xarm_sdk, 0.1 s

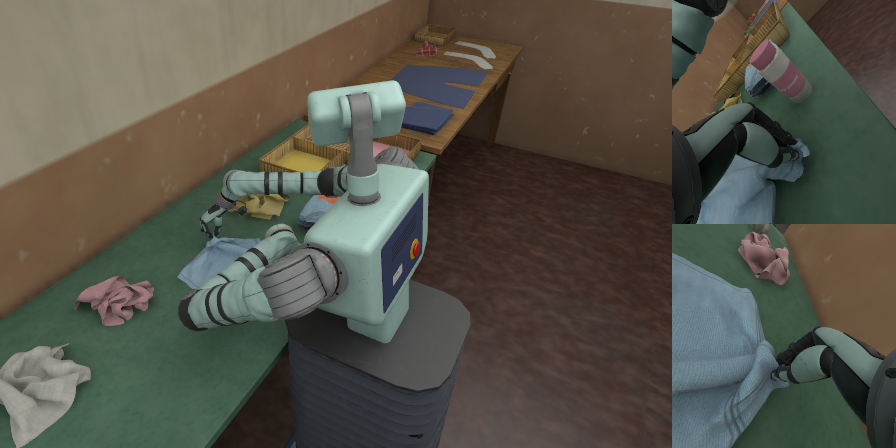R 609 -133 47, 0 0 -100, 72 70 -1, 0, tips 11 34 105, 18 46 106, 2 45 106. L 300 -136 44, 0 0 -100, -34 94 0, 0, tips 12 -28 105, 18 -40 105, 4 -40 106. Base. Camera -297 767 1016, 37 -71 -60, -88 -47 2
right.set_servo_cartesian([609.1, -132.7, 47.0, -179.7, -0.1, 134.2])
right.set_gripper_position(0)
right.move_thumb(11.3, 33.8, 105.5)
right.move_index(17.9, 45.9, 106.1)
right.move_middle(2.0, 45.5, 105.9)
left.set_servo_cartesian([300.4, -135.5, 43.9, -180.0, -0.1, -160.1])
left.set_gripper_position(0)
left.move_thumb(11.6, -28.0, 104.9)
left.move_index(18.0, -40.0, 104.8)
left.move_middle(3.9, -40.2, 105.8)
base.move(0.0, 0.0, 0.0)

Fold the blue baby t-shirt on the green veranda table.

right.set_servo_cartesian([613.9, -135.5, 46.1, -179.8, 0.1, 131.4])
right.move_thumb(16.6, 67.3, 87.7)
right.move_index(15.9, 24.7, 95.2)
right.move_middle(4.0, 33.9, 100.0)
left.set_servo_cartesian([298.7, -137.1, 43.1, -179.8, 0.1, -159.1])
left.set_gripper_position(3)
left.move_thumb(16.8, -59.5, 89.9)
left.move_index(14.7, -20.0, 93.4)
left.move_middle(4.3, -29.3, 99.4)
base.move(0.0, 0.1, 0.0)
